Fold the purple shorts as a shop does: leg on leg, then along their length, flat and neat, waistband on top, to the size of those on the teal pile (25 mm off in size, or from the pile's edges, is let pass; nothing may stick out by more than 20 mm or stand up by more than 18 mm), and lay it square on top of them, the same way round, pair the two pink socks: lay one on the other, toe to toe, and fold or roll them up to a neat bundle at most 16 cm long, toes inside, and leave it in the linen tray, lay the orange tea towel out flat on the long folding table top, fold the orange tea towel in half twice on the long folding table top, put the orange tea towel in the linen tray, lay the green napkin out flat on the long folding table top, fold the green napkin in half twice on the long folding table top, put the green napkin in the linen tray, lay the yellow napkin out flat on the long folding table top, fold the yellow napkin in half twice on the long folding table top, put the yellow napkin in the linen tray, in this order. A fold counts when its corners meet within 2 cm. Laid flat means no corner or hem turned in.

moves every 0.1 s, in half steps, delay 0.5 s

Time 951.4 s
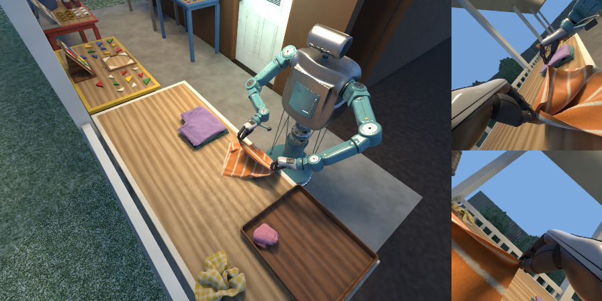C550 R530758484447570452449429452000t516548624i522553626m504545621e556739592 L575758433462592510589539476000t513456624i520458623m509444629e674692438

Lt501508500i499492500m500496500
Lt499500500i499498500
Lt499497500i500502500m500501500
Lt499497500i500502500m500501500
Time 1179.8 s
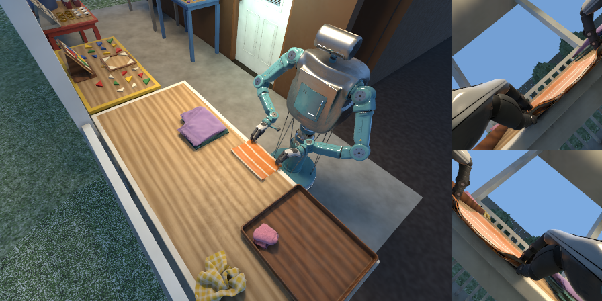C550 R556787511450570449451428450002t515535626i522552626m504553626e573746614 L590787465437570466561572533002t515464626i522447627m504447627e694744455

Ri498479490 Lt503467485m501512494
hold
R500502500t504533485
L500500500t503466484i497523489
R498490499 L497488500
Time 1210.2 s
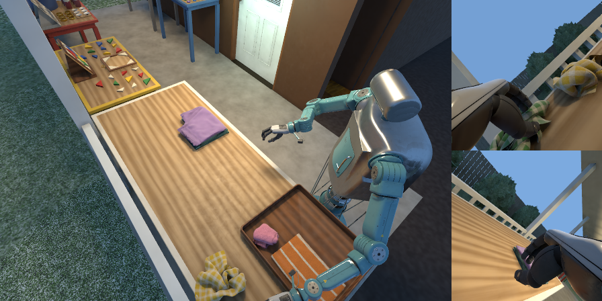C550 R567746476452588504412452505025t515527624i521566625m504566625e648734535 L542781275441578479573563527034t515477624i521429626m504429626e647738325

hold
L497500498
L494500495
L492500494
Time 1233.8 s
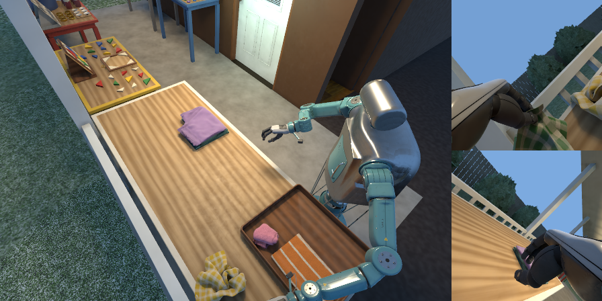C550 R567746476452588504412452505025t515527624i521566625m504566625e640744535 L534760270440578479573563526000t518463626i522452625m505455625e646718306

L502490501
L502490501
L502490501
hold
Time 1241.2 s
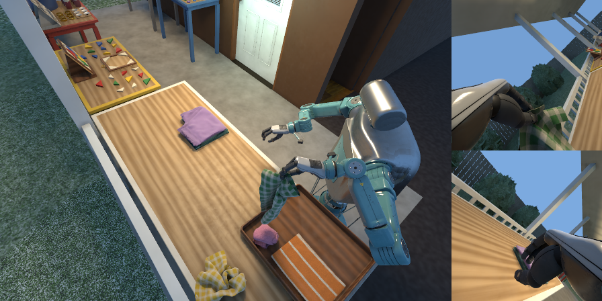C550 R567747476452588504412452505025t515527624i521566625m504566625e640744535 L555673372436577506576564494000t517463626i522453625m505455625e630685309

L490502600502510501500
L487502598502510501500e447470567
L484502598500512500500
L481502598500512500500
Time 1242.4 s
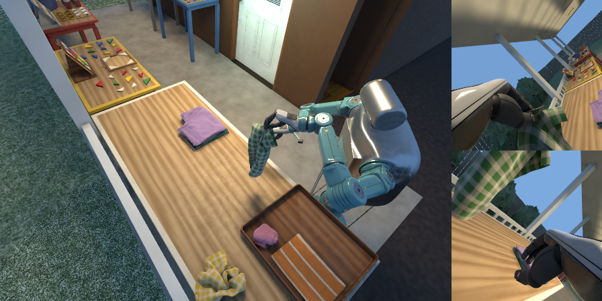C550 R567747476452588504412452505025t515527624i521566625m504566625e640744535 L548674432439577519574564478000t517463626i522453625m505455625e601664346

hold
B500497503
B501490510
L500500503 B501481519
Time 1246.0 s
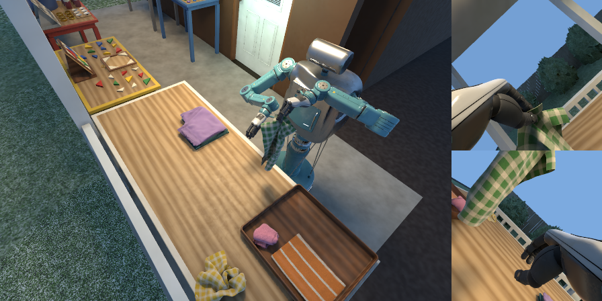C550 R544746482467588465440452436025t515527624i521566625m504566625e546743576 L564674441446577465565564542000t517463626i522452625m505454625e666663426

hold
hold
hold
hold
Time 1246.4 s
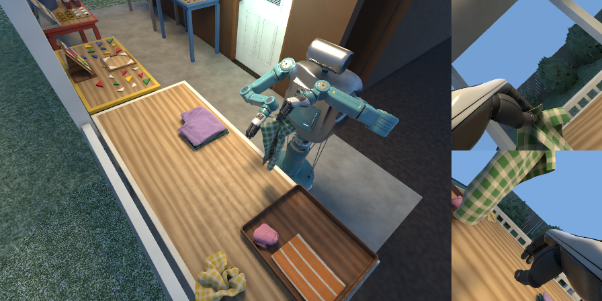C550 R544746482467588465440452436025t515527624i521566625m504566625e546743576 L564674441446577465565564542000t517463626i522452625m505454625e666663426

hold
hold
hold
hold
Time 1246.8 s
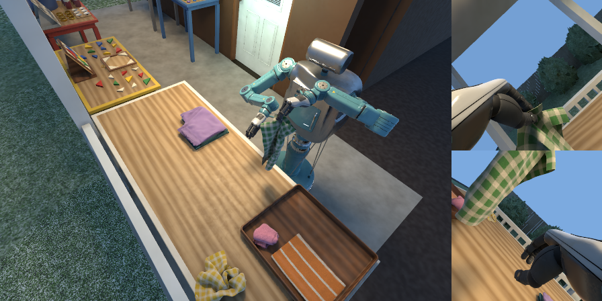C550 R544746482467588465440452436025t515527624i521566625m504566625e546743576 L564674441446577465565564542000t517463626i522452625m505454625e666663426

hold
hold
hold
hold
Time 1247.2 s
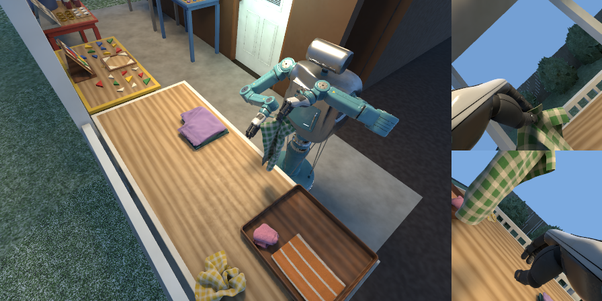C550 R544746482467588465440452436025t515527624i521566625m504566625e546743576 L564674441446577465565564542000t517463626i522452625m505454625e666663426

hold
hold
hold
hold
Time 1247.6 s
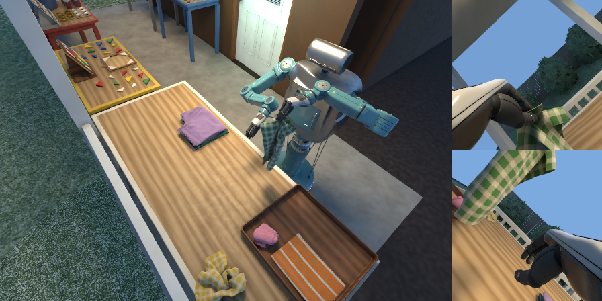C550 R544746482467588465440452436025t515527624i521566625m504566625e546743576 L564674441446577465565564542000t517463626i522452625m505454625e666663426

hold
L504502495502500501500
L510502490503500502500e517496498
L516504485506498502500e530492500
L526504479508498503500e540490500
L530508473510498503500e551492499
L538506466512496504500e562490501
L546510462514496505500e570494503
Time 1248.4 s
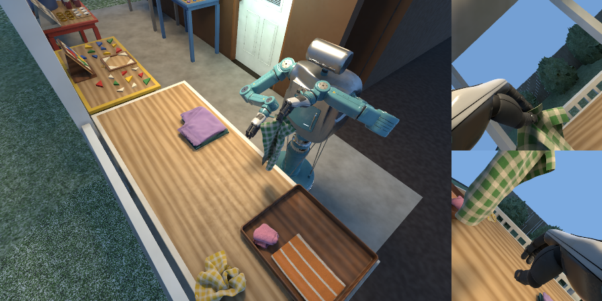C550 R544746482467588465440452436025t515527624i521566625m504566625e546743577 L565674440446577466564564542000t517463626i522452625m505454625e667663426

L551508459517496508500e579498505
L558508456518496509500e584502505
L563510460517498508500e586510509
L563510463517498508500e584516511
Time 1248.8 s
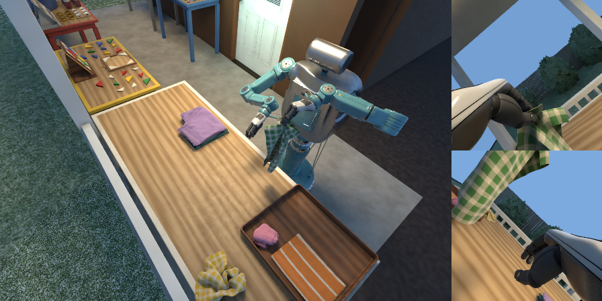C550 R544746482467588465440452436025t515527624i521566625m504566625e546743576 L571676435444578470562563548000t517463626i522452625m505454625e677661426

L561510466520500507500e580524513
L560508470521500508500e578530513
L558508476518502509500e570536513
L553508483517504508500e563538513
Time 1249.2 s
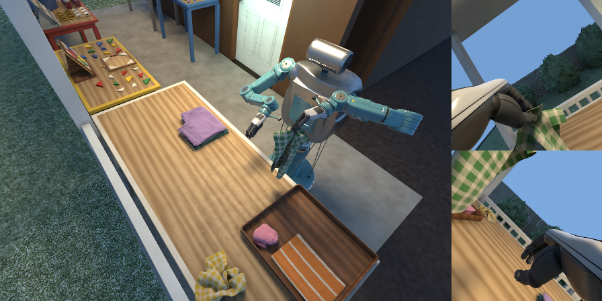C550 R545746482467588465440452436025t515527624i521566625m504566625e546743576 L583677426440577478557560556000t517463626i522452625m505454625e695661427

L546508489517506508500e553540513
L539508495518506506500e544542511
L535508497518506506500e537542508
L528504499515506506500e529540504
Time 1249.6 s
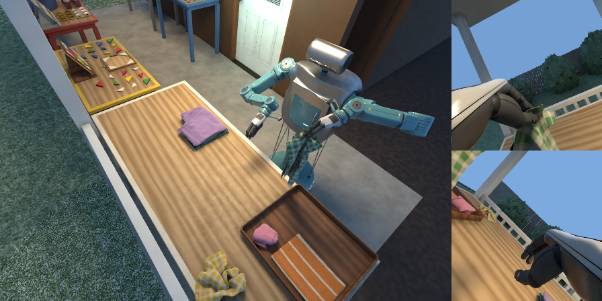C550 R544746482467588465440452436025t515527624i521566625m504566625e546743576 L595679420435575489553555564000t517463626i522452625m505454625e711668429

L525502504514508505500e522538504
L519504504512508504500e515534504
L515502504510506503500e512526504
L512500507509506502500e511510506
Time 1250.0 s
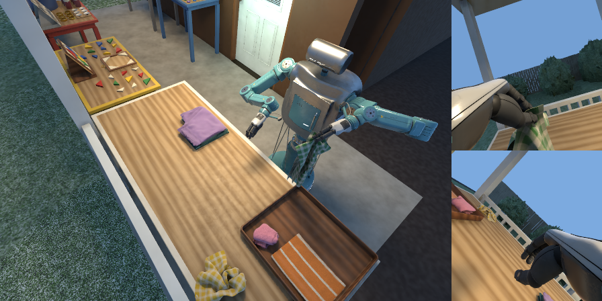C550 R544746482467588465440452436025t515527624i521566625m504566625e546743576 L603681419431572502554549569000t517463626i522452625m505454625e721677431

L511500508510506503500e515492514
L512500511513508502500e524472525
L512500514515510504500e524466531
L511494516516512505500e519470524
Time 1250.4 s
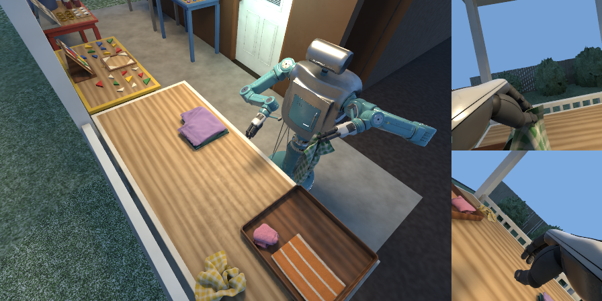C550 R544746482467588465440452436025t515527624i521566625m504566625e546744576 L608681420429569512555545570000t517463626i522452625m505454625e724685432

L506492515515510504500e511482516
L504492515512510504500e504490508
L501494516510510503500
L499490514510508503500e500502500
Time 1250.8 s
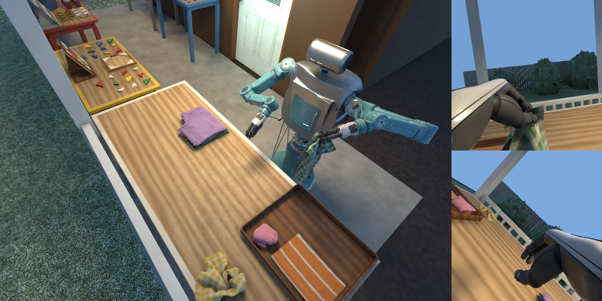C550 R544747482467588465440452436025t515527624i521566625m504566625e546744576 L610681423428566522559540570000t517463626i522452625m505454625e729681436

L499492514509506502500
L499494512507506500500
hold
L502498501
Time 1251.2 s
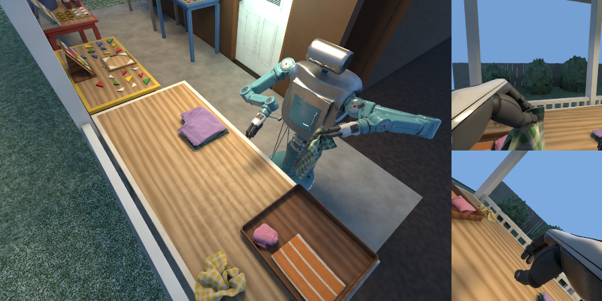C550 R544746482467588465440452436025t515527624i521566625m504566625e546743576 L611679427428561533563536569000t517463626i522452625m505454625e730679438

hold
hold
hold
hold
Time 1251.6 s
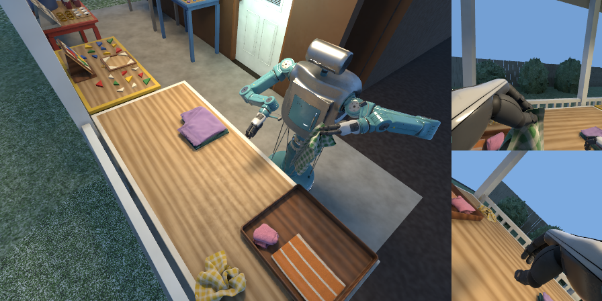C550 R544746482467588465440452436025t515527624i521566625m504566625e545744576 L611678429429559539565532568000t517463626i522452625m505454625e729680438

hold
hold
hold
hold
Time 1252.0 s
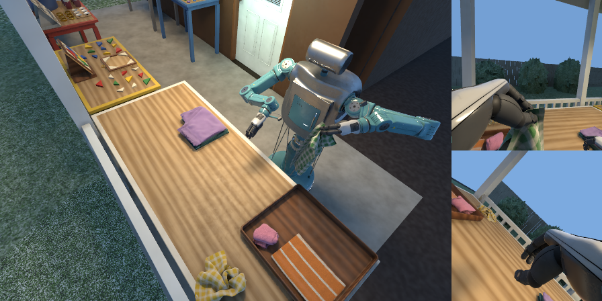C550 R544746482467588465440452436025t515527624i521566625m504566625e545744576 L611678429429559539565533568000t517463626i522452625m505454625e730680438

hold
hold
hold
hold
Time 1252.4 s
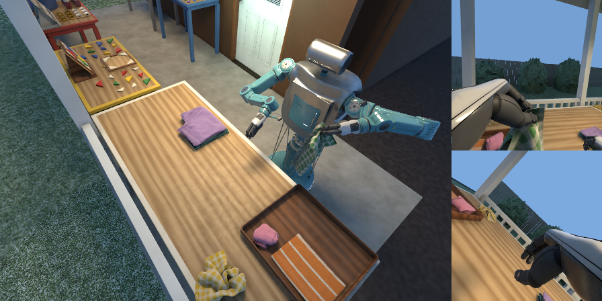C550 R544746482467588465440452436025t515527624i521566625m504566625e545744576 L611678429429559539565532568000t517463626i522452625m505454625e730680438

hold
hold
hold
hold
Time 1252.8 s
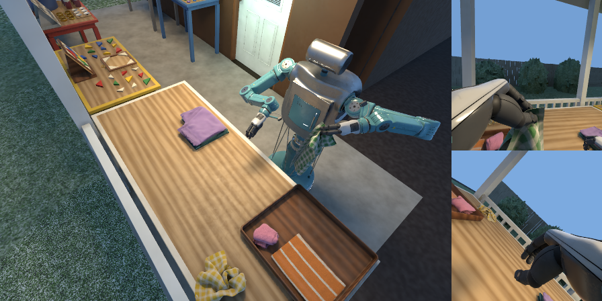C550 R544746482467588465440452436025t515527624i521566625m504566625e545744576 L611678429429559539565532568000t517463626i522452625m505454625e730680438

hold
hold
hold
hold
Rt500499500i500502500m500502500 L497500500
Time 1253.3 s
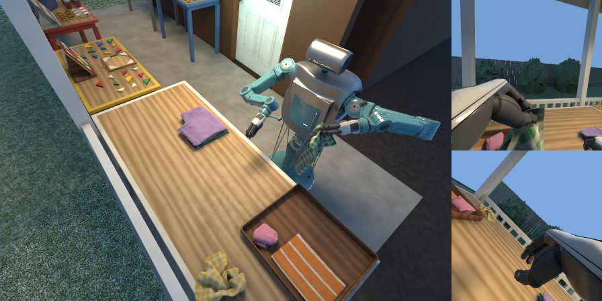C550 R544746482467588465440452436025t515527624i521566625m504566625e545744576 L611678429429559539565532568000t517463626i522452625m505454625e730680438

R498500506496492499500t500494500i500506500m500506500 L489498502494506501500
R497502510492484497500 L480498500492510501500e478516473
R492504514488478496500 L472498501486514502500e470506473
R491504516486476495500 L469494502483516502500
R490506517485472494500 L463494502480518503500
R490504517483470492500 L459492501479520502500
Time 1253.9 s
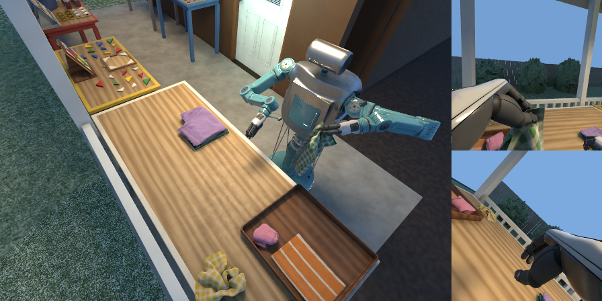C550 R545746482467588465441452436026t515526624i521567625m504567625e545744578 L611678429430559539566533568000t517463626i522452625m505454625e728681436

R490504517480468493500 L458494503478522503500
R490506517480466493500 L458496503478524503500
R491508516480466493500 L458498503478524503500
R492506514480466493500 L461496505478522503500
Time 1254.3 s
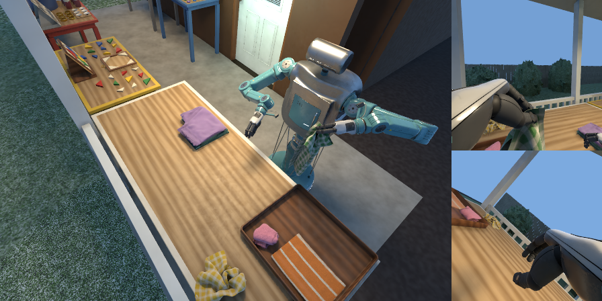C550 R543747485476585453450448431036t515521624i521572625m504572625e544741592 L605677430433562540572540557000t517463626i522452625m505454625e722679432

R494506511480466493500 L464494508478522503500
R494504508480466493500 L466494509478522503500
R494504505482468491500 L467496510478524503500
R494504505481474488500 L470496513479522504500e456506482
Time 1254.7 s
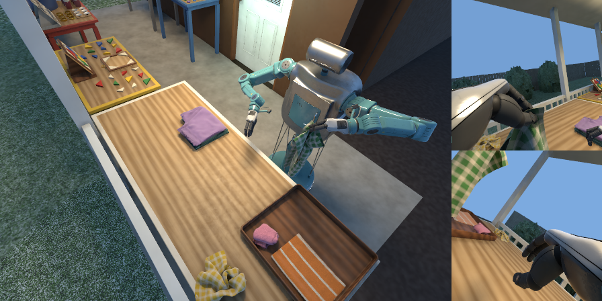C550 R542748488493579439464441428036t515521624i521572625m504572625e543736607 L596676430439568540579549537000t517463626i522452625m505454625e713673428

R495504504486484482500 L474496515484522505500
R498506503490498473500 L474498515488520506500e460516483
R499508502494506465500 L474498515492520507500
R499510502495510464500 L474498515492520507500e458518486
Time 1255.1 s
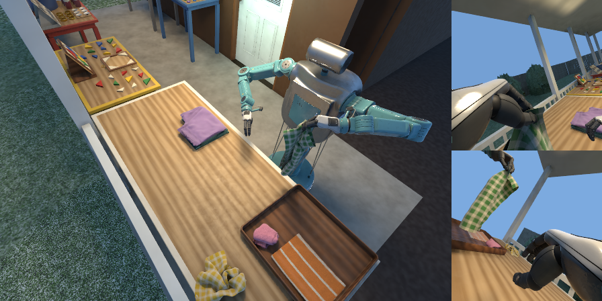C550 R541749489512570429478433430036t515521624i521572625m504572625e540726612 L589675432444573538582555515000t517463626i522452625m505454625e703670425

R498508499495510464500 L474496515492520507500
R500508500495510464500 L474498515495520506500
R500506500493510462500 L475496514495518506500
R503508500495510464500 L475498514492518507500
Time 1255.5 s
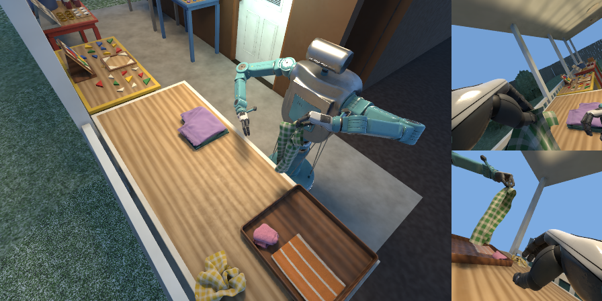C550 R541750490528559425472430434036t515521624i521572625m504572625e539725611 L583675435447576539581559496000t517463625i522452625m505454625e695673422

R501510498495512464500 L474498515492520507500
R502510497495512464500 L475496516492520507500
R502510497495510464500 L477496518492520507500
R502510497495510464500 L478496519492520507500
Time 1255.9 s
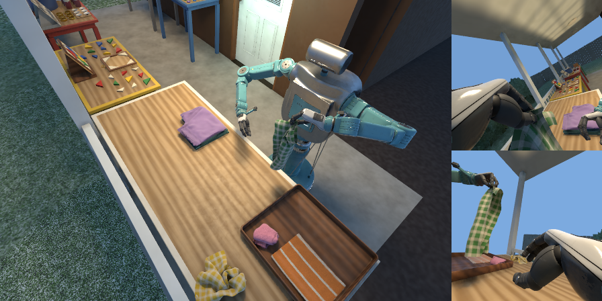C550 R541751490537548420450438440036t515521624i521572625m504572625e543733612 L578674438450575543577562482000t516463625i522452625m505454625e686674420

R502510497495510464500 L476498519494520505500
R502510497495512464500 L476498519492520507500
R504510495494512465500 L476500519492520507500
R506510495494510465500 L478500519492518507500
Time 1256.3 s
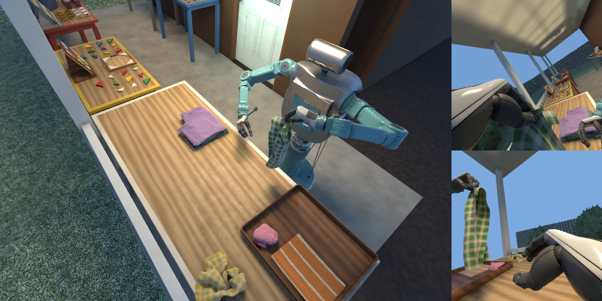C550 R541752489542534416431452447036t515521624i521572625m504572625e550742612 L572674442452575545570564468000t516463625i522452625m505454625e677675420

R508510493495510464500 L481498518494518505500
R506510492495512464500 L481498518494520505500
R506510492494510468500 L484498518494518505500
R505508494496508475500 L486500515494514505500
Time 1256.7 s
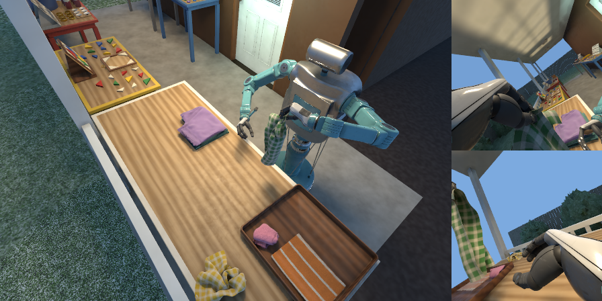C550 R542754488542519411416471454036t515521624i521572625m504572625e560754611 L568673446456576548561565455000t516463625i522452625m505454625e667675421

R502506497499504484500 L493500510
R501502498499502494500
L500498500500500500500
hold
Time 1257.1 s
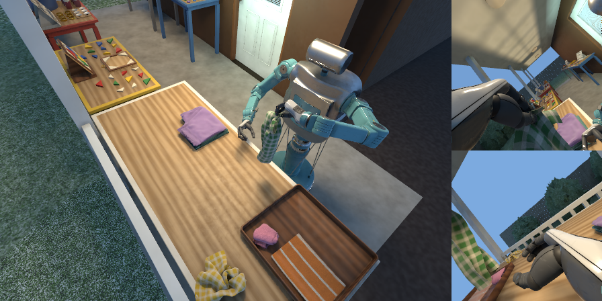C550 R543755487538505408408492461036t515521624i521572625m504572625e575765606 L564673450459576550551565444000t516463625i522452625m505454625e658676423

hold
hold
hold
hold
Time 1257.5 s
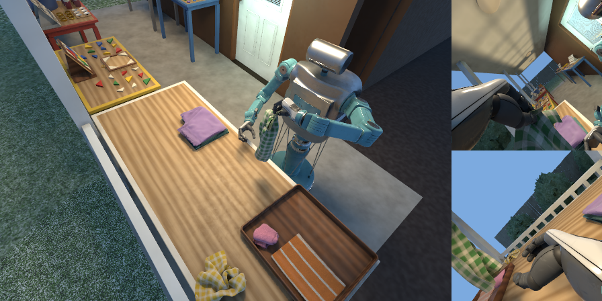C550 R544756486536500407407500464036t515521624i521572625m504572625e580767604 L562673452460577551548564440000t516463625i522452625m505454625e656676423

hold
hold
hold
hold
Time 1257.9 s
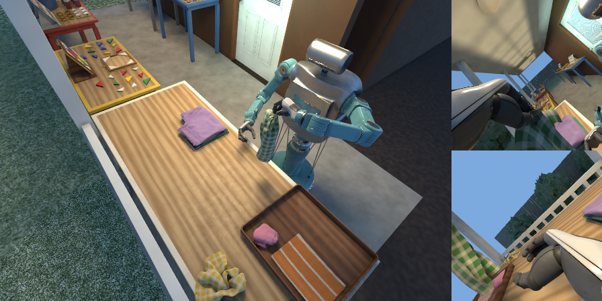C550 R544756486536500407407500464036t515521624i521572625m504572625e580767604 L562673452460577551548564440000t516463625i522452625m505454625e655676423

hold
hold
hold
hold
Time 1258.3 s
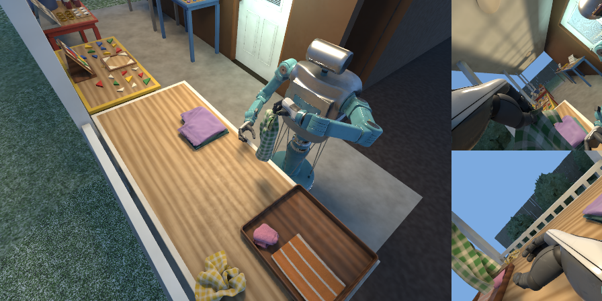C550 R544756486536500407407500464036t515521624i521572625m504572625e580767604 L562673452460577551548564440000t516463625i522452625m505454625e656676423

hold
hold
hold
hold
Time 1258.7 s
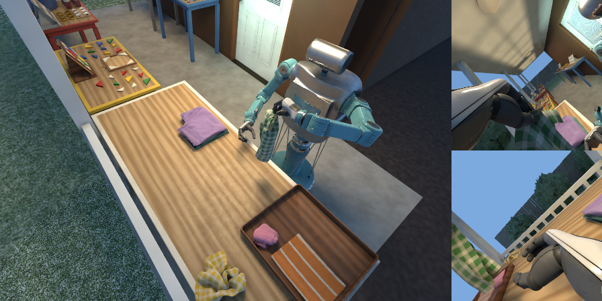C550 R544756486536500407407500464036t515521624i521572625m504572625e580767604 L562673452460577551548564440000t516463625i522452625m505454625e656676423

hold
hold
hold
hold
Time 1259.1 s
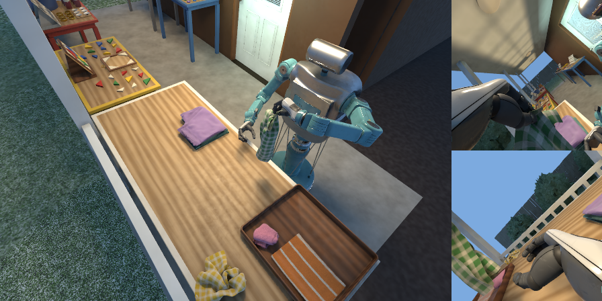C550 R544756486536500407407500464036t515521624i521572625m504572625e580767604 L562673452460577551548564440000t516463625i522452625m505454625e656676423

hold
hold
R504488495500498500500t500504500i500497500m500496500
R508474489500496500500t500505500i500496500m500495500
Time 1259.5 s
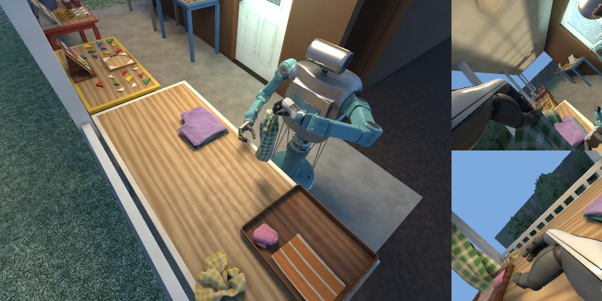C550 R544756486536500407407500464036t515521624i521572625m504572625e580767604 L562673452460577551548564440000t516463625i522452625m505454625e656676423

R514460481500492500500
R518454476500490500500t500503500m500499500
R519454472500490500500t501511498i500493499m500497499
R519458472500490500500t500501500i500499500m500499500
R522462471500490500500t500508498i500494499m500496499
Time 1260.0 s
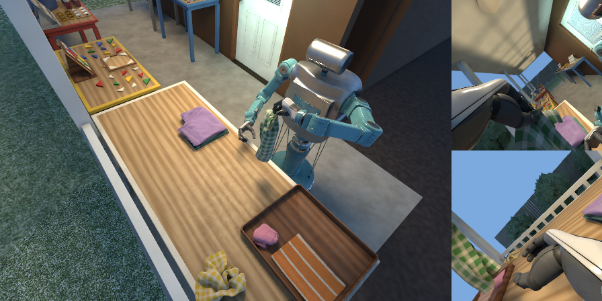C550 R544754485537500407407500463033t515523624i521571625m504570625e580768602 L562673452460577551548564440000t516463625i522452625m505454625e656676423

R523466470500490500500t499495501i500503501m500501501
R525472466500488500500
R524478465500488500500
R524484465498490499500i500501500m500501500
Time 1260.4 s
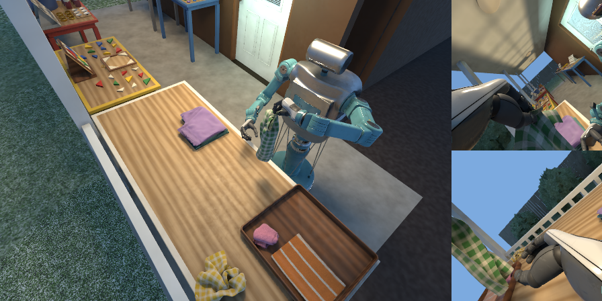C550 R548745480543500410410500457020t516531623i521565625m504567625e579768595 L562673452460577551548564440000t516463625i522452625m505454625e656676423

R527490465500492500500
R531494463500496500500
R532496461e512500467
R532500461e507498470
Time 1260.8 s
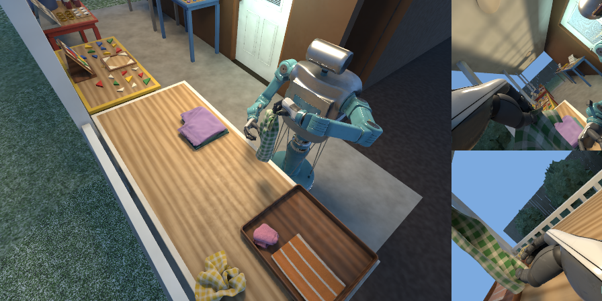C550 R553739474550500414414500450024t515528624i521567625m504567625e576768588 L562673452460577551548564440000t516463625i522452625m505454625e656676423

R529500464e503498472
R524500471e505500476
R518498479 L500500500
R511498488e502498491
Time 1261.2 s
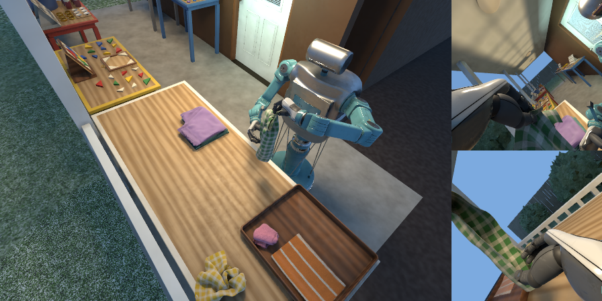C550 R559737466554500416416500446026t515527624i521567625m504567625e577768581 L562673452460577551548564440000t516463625i522452625m505454625e656676423

hold
hold
hold
hold
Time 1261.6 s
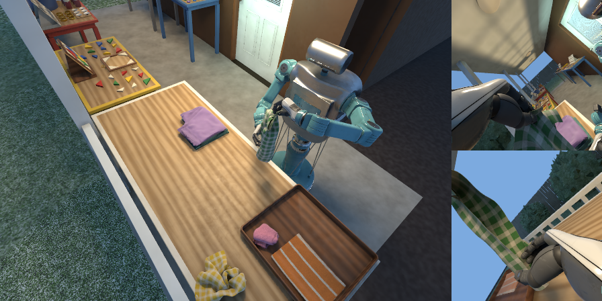C550 R565737459554500416416500446026t515527624i521567625m504567625e578768576 L562673451460577551548564440000t516463625i522452625m505454625e656676423

hold
hold
hold
hold
